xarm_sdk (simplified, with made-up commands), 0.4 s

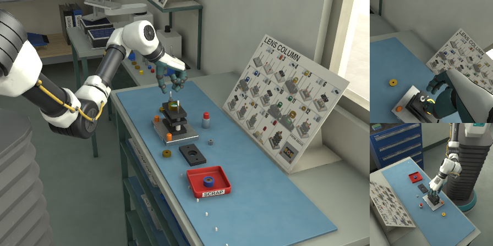R 587 -298 1022, 0 0 -100, 76 -65 0, 22, tips 15 28 124, 24 65 126, 6 66 125, -10 40 66, -21 39 60. Base. Camera -526 -709 1593, 82 27 -51, 31 -95 1
arm.set_servo_cartesian([586.5, -298.1, 1021.9, 180.0, -0.3, 49.5])
arm.set_gripper_position(199)
arm.move_thumb(14.9, 28.1, 124.4)
arm.move_index(23.8, 65.2, 125.5)
arm.move_middle(5.8, 65.9, 124.9)
arm.move_ring(-9.8, 40.3, 65.9)
arm.move_little(-21.1, 38.7, 59.8)
base.move(0.0, 0.0, 0.0)

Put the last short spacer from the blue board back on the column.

arm.set_servo_cartesian([564.5, -357.9, 1037.8, 180.1, -0.1, 50.9])
arm.set_gripper_position(187)
arm.move_thumb(14.7, 28.8, 124.4)
arm.move_index(23.8, 63.7, 125.0)
arm.move_middle(5.8, 64.9, 124.9)
arm.move_little(-21.1, 39.7, 59.8)
base.move(0.0, -0.1, 0.0)
